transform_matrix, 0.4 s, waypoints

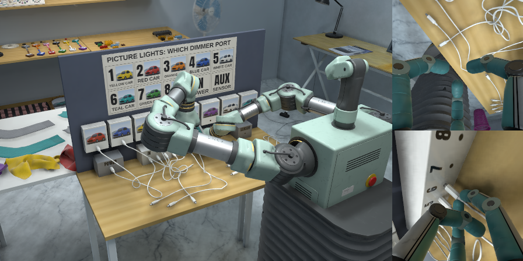R 629 147 37, 62 16 -77, -78 20 -59, 19, tips 0 29 102, 9 7 149, -10 7 149. L 420 325 208, 0 1 -100, 100 -9 0, 28, tips 0 22 133, 19 -11 132, -19 -11 132. Base. Camera -650 927 924, 76 -46 -47, -51 -86 0
right matrix: -0.061 -0.780 0.623 0.629 -0.965 0.204 0.162 0.147 -0.254 -0.592 -0.765 0.037; gripper: 0.019; thumb: 0.000 0.029 0.102; index: 0.009 0.007 0.149; middle: -0.010 0.007 0.149
left matrix: 0.087 0.996 -0.002 0.420 0.996 -0.087 0.007 0.325 0.006 -0.002 -1.000 0.208; gripper: 0.028; thumb: 0.000 0.022 0.133; index: 0.019 -0.011 0.132; middle: -0.019 -0.011 0.132
base: 0.000 0.000 0.000

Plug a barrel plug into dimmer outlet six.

right matrix: -0.060 -0.779 0.623 0.632 -0.965 0.205 0.163 0.148 -0.255 -0.592 -0.765 0.037; gripper: 0.003; thumb: 0.000 0.028 0.102; index: -0.004 0.002 0.141; middle: 0.001 0.003 0.142
left matrix: 0.086 0.996 -0.002 0.421 0.996 -0.086 0.006 0.326 0.006 -0.002 -1.000 0.208; gripper: 0.029; thumb: 0.000 0.023 0.133; middle: -0.020 -0.012 0.132
